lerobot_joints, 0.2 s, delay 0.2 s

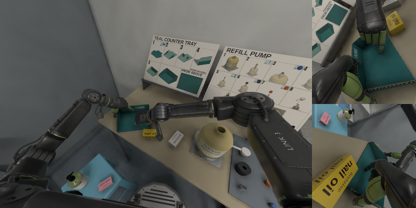R joints 86 8 -109 95 54 -35 -5, 455 130 821, 54 2 -84, -19 98 -10, 57, tips 15 -2 125, 15 96 125, 7 44 74, -10 41 66, -22 39 59. L joints 27 48 -20 101 72 -73 -40, 488 268 836, 16 5 -99, -50 87 -3, 73, tips 15 12 123, 13 -108 122, 6 -43 74, -10 -40 66, -22 -39 60. Torso joints 370. Base. Head 8 45. Camera 96 10 1341, 70 10 -71, 14 -99 0
{"right_j1.pos": 86.2, "right_j2.pos": 8.4, "right_j3.pos": -109.1, "right_j4.pos": 94.8, "right_j5.pos": 53.6, "right_j6.pos": -34.9, "right_j7.pos": -5.5, "right_grip.pos": 59, "right_thumb_x.pos": 15.0, "right_thumb_y.pos": -2.1, "right_thumb_z.pos": 124.5, "right_index_x.pos": 15.3, "right_index_y.pos": 95.7, "right_index_z.pos": 125.4, "right_middle_x.pos": 6.6, "right_middle_y.pos": 43.6, "right_middle_z.pos": 74.1, "right_ring_x.pos": -9.6, "right_ring_y.pos": 40.6, "right_ring_z.pos": 66.0, "right_little_x.pos": -21.6, "right_little_y.pos": 39.3, "right_little_z.pos": 59.4, "left_j1.pos": 27.2, "left_j2.pos": 47.8, "left_j3.pos": -19.6, "left_j4.pos": 101.2, "left_j5.pos": 72.0, "left_j6.pos": -72.7, "left_j7.pos": -40.3, "left_grip.pos": 76, "left_thumb_x.pos": 15.1, "left_thumb_y.pos": 11.9, "left_thumb_z.pos": 122.8, "left_index_x.pos": 13.0, "left_index_y.pos": -108.4, "left_index_z.pos": 122.3, "left_middle_x.pos": 6.2, "left_middle_y.pos": -43.0, "left_middle_z.pos": 74.0, "left_ring_x.pos": -10.1, "left_ring_y.pos": -39.8, "left_ring_z.pos": 65.9, "left_little_x.pos": -21.7, "left_little_y.pos": -39.0, "left_little_z.pos": 59.8, "t1.pos": 369.6, "forward.pos": 0.0, "left.pos": 0.0, "turn_left.pos": 0.0, "pan.pos": 7.9, "tilt.pos": 45.0}

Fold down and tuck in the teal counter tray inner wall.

{"right_j1.pos": 86.6, "right_j2.pos": 6.9, "right_j3.pos": -110.9, "right_j4.pos": 93.5, "right_j5.pos": 56.6, "right_j6.pos": -35.6, "right_j7.pos": -7.6, "right_grip.pos": 56, "right_thumb_x.pos": 15.1, "right_thumb_y.pos": -2.1, "right_thumb_z.pos": 124.5, "right_index_x.pos": 25.2, "right_index_y.pos": 89.6, "right_index_z.pos": 126.7, "right_middle_x.pos": 6.6, "right_middle_y.pos": 43.7, "right_middle_z.pos": 74.2, "right_ring_x.pos": -9.7, "right_ring_y.pos": 40.7, "right_ring_z.pos": 65.7, "right_little_x.pos": -21.1, "right_little_y.pos": 39.3, "right_little_z.pos": 58.6, "left_j1.pos": 27.3, "left_j2.pos": 46.8, "left_j3.pos": -21.1, "left_j4.pos": 98.5, "left_j5.pos": 71.1, "left_j6.pos": -73.5, "left_j7.pos": -40.0, "left_grip.pos": 76, "left_thumb_x.pos": 15.1, "left_thumb_y.pos": 12.0, "left_thumb_z.pos": 122.7, "left_index_x.pos": 13.9, "left_index_y.pos": -112.3, "left_index_z.pos": 120.0, "left_middle_x.pos": 6.2, "left_middle_y.pos": -43.2, "left_middle_z.pos": 73.3, "left_ring_x.pos": -10.1, "left_ring_y.pos": -40.8, "left_ring_z.pos": 66.8, "left_little_x.pos": -21.4, "left_little_y.pos": -39.0, "left_little_z.pos": 59.4, "t1.pos": 368.6, "forward.pos": -0.1, "left.pos": 0.0, "turn_left.pos": 0.0, "pan.pos": 7.8, "tilt.pos": 45.0}
